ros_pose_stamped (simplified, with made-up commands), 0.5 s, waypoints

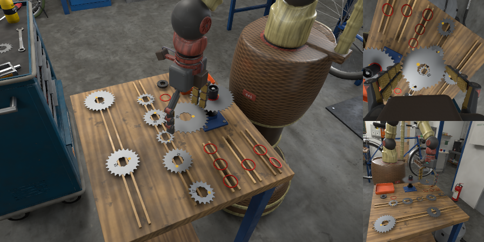R 600 27 137, 1 1 -100, 99 17 1, 123. Base. Camera 1000 391 668, -51 -48 -71, -71 71 3
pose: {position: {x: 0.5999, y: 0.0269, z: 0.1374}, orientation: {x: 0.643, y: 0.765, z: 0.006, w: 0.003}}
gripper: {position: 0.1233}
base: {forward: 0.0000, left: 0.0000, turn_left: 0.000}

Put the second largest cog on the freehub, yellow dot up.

pose: {position: {x: 0.4632, y: -0.0019, z: 0.1506}, orientation: {x: 0.527, y: 0.850, z: -0.001, w: -0.002}}
gripper: {position: 0.1169}
